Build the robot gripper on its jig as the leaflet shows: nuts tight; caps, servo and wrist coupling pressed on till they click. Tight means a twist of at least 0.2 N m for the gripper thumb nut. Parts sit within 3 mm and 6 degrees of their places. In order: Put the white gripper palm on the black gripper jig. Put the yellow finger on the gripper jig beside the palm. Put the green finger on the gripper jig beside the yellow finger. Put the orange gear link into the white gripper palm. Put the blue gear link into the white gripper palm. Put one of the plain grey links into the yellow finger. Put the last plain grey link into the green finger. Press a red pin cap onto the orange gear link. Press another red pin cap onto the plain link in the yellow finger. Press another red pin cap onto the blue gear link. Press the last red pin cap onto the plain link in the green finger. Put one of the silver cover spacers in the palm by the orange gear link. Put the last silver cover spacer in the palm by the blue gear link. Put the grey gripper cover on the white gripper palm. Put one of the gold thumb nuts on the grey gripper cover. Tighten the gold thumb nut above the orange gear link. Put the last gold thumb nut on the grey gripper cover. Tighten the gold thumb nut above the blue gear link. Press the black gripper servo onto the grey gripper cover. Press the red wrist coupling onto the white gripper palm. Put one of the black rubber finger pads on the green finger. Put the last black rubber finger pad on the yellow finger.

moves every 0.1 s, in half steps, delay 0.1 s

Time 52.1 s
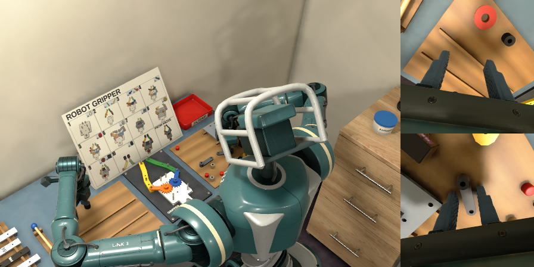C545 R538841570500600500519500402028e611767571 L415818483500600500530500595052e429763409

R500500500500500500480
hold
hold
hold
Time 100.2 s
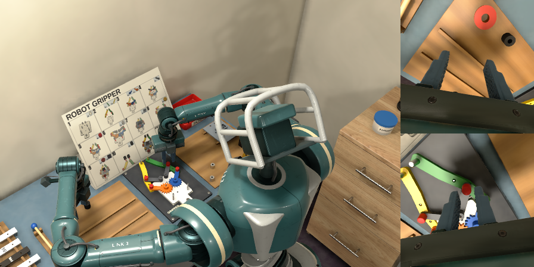C545 R484829549500600500594500533023e557765566 L415818483500600500530500595052e429763409

R589474501500500500503e578476531
R602496503
R603504505
R602510503
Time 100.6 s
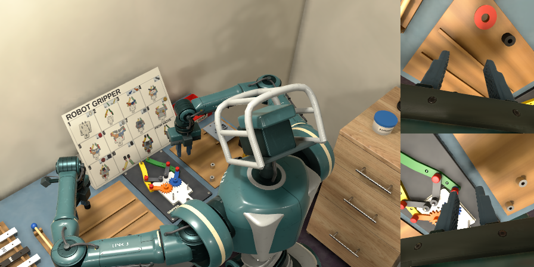C545 R500822550499600500594500533026e572760572 L415819483500600500530500595052e429764409

R599516503
R588536503
R569552504500500497505
R538554503
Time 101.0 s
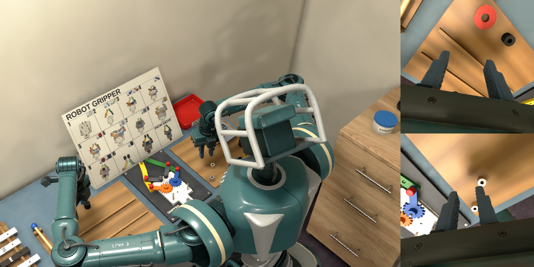C545 R520826551499600500594501533026e591761574 L415818483500600500530500595052e429764409

R513542502
R500524500500500500497
hold
hold
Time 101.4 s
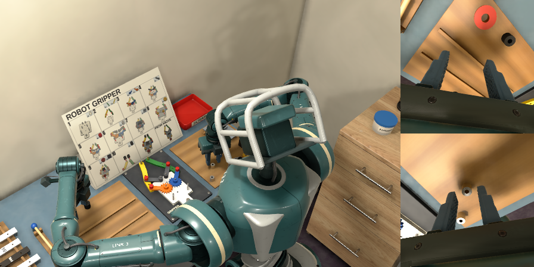C545 R525834551500600500594500533030e595765574 L415818483500600500530500595052e429764409

hold
R500500500
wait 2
R500510500
R500522500
R499528501
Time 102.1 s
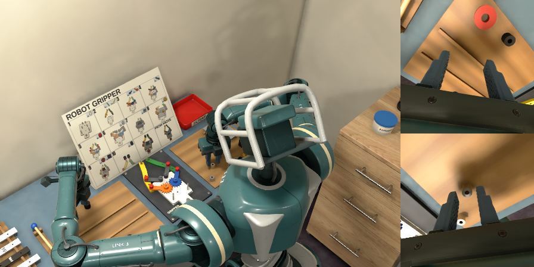C545 R525836551500600500594500533028e595766574 L415818483500600500530500595052e429764409

R499526501
R500516500
hold
hold
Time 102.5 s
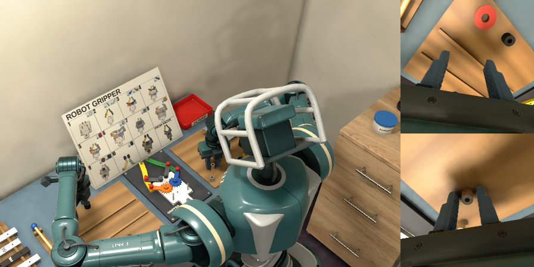C545 R525840551500600500594500533028e594768574 L415818483500600500530500595052e429764409

R500500500500500500480
hold
hold
hold
hold
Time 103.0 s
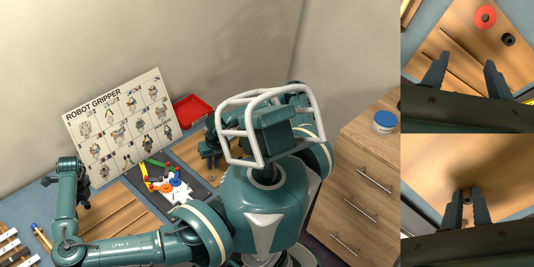C545 R525840551500600500594500533015e595768574 L415818483500600500530500595052e429764409

hold
R500478500
R500454500
R490428493
R481418480e481460504
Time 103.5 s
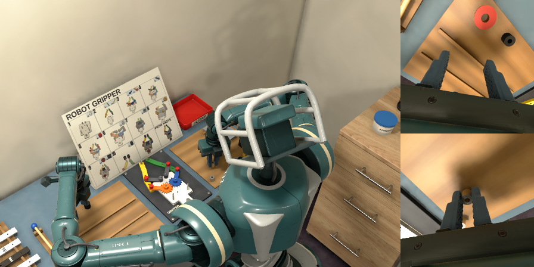C545 R525836551500600501594500533015e595766574 L415818483500600500530500595052e429764409

R458436455
R439466432
R428488417
R425496411
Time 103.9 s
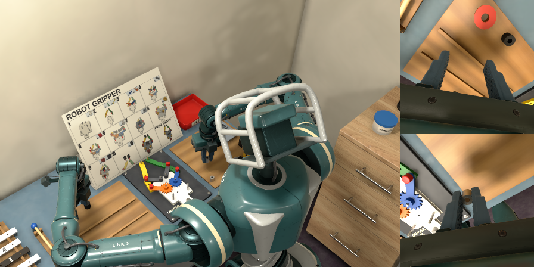C545 R517823542500600501594499533015e585761574 L415818483500600500530500595052e429763409

R424498413
R423498415
R425502417
R429508421e410504453
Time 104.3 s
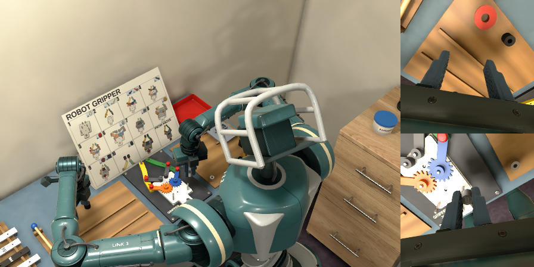C545 R501822524501600501594499533015e561762568 L415818483500600500530500595052e429763409

R445518442e432506460 Le500502500
R467524465
R485518487
hold
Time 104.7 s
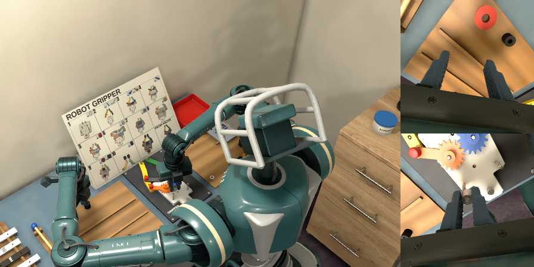C545 R490826511501600501594499533015e546763560 L415819483500600500530500595052e429764409

R500502500
hold
hold
hold
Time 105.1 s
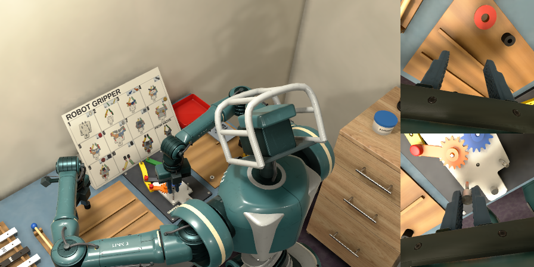C545 R489826511500600500594500533015e546764559 L415818483500600500530500595052e429764409

R499506499
R500512497
R500516497
R501514499
R500508500
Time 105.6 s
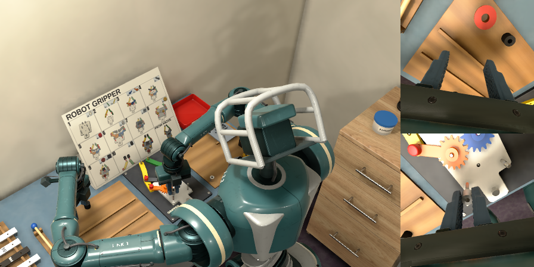C545 R489828511500600500594500533015e546765559 L415818483500600500530500595052e429764409

hold
hold
hold
R500514500
R500530500
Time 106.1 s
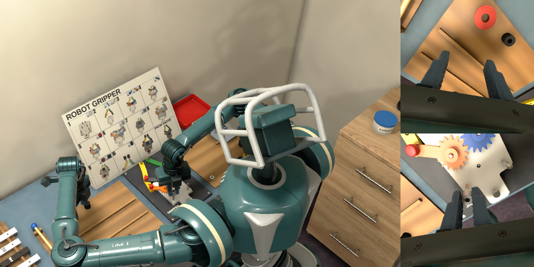C545 R489830511500600500594500533015e546765559 L415818483500600500530500595052e429764409

R500538500
R501536499
R499522499
hold
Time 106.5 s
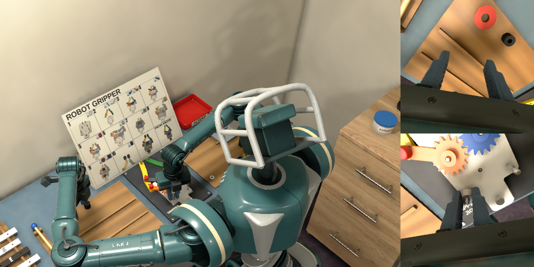C545 R489836511500600500594500533015e546769558 L415818483500600500530500595052e429764409

R501502499
R501500499
R501500499500500500514
R501500499500500500509
